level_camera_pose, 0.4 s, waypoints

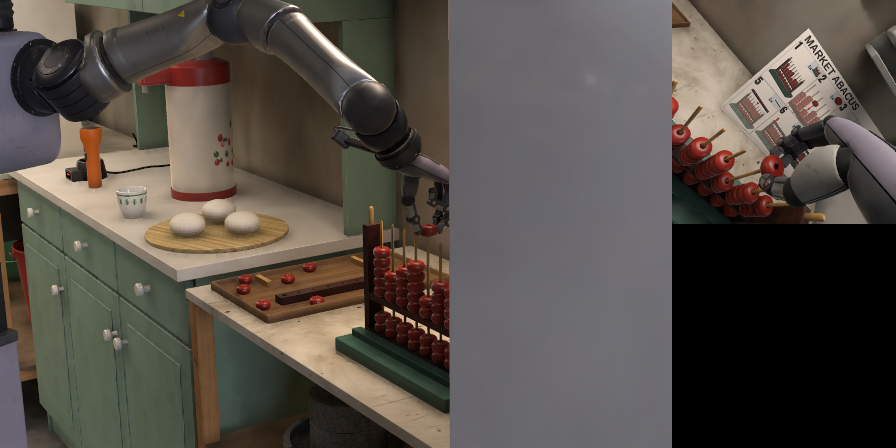R 117 399 1507, 0 100 0, 88 0 47, 18, tips 13 24 104, 20 55 105, 5 53 105, -9 36 47. Base. Camera 628, -1 25 97, 100 3 0
R529600627500600500588500547018t500500500i500500500m500500500r500500500 B500500500

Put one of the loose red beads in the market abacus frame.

R529601627500600500588500547003t501511497i499494498m500497498
